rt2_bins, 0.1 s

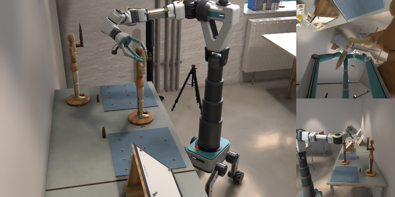R 667 -61 412, 7 92 -38, -100 9 1, 12, tips 0 -23 200, 6 4 200, -6 4 200. Base. Camera 1920 975 1050, -69 -56 -47, -63 78 0

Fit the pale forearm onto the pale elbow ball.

0 128 128 126 127 127 126 255 128 128 128 128 128 128 128 128 128 128 128 128
